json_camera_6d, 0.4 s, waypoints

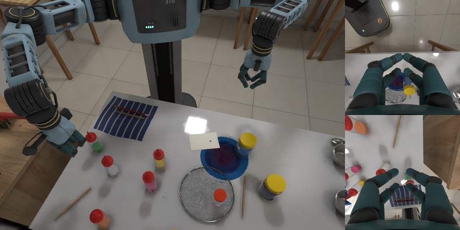R -298 93 640, 4 59 81, -90 -33 28, 14, tips 19 -15 131, 19 15 131, -19 15 131, -19 -15 131. L 282 -122 787, 4 59 80, 95 23 -22, 0, tips 19 8 131, 19 -7 130, -19 -11 131, -19 11 131. Base. Camera 735, -4 -59 -80
{"right": {"position": [-0.298, 0.093, 0.640], "rotation": [-0.430, 0.737, -0.521, -0.902, -0.328, 0.281], "gripper": 0.014, "thumb": [0.019, -0.015, 0.131], "index": [0.019, 0.015, 0.131], "middle": [-0.019, 0.015, 0.131], "ring": [-0.019, -0.015, 0.131]}, "left": {"position": [0.282, -0.122, 0.787], "rotation": [0.314, -0.771, 0.553, 0.949, 0.231, -0.216], "gripper": 0.000, "thumb": [0.019, 0.008, 0.131], "index": [0.019, -0.007, 0.130], "middle": [-0.019, -0.011, 0.131], "ring": [-0.019, 0.011, 0.131]}, "base": [0.000, 0.000, 0.000]}

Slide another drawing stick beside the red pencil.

{"right": {"position": [-0.299, 0.094, 0.640], "rotation": [-0.430, 0.737, -0.521, -0.902, -0.326, 0.283], "gripper": 0.014, "thumb": [0.019, -0.015, 0.131], "index": [0.019, 0.015, 0.132], "middle": [-0.019, 0.015, 0.131], "ring": [-0.019, -0.014, 0.131]}, "left": {"position": [0.281, -0.122, 0.786], "rotation": [0.314, -0.771, 0.554, 0.948, 0.231, -0.217], "gripper": 0.000, "thumb": [0.019, 0.009, 0.131], "index": [0.019, -0.005, 0.130], "middle": [-0.019, -0.011, 0.131], "ring": [-0.019, 0.011, 0.131]}, "base": [0.038, 0.032, -0.062]}
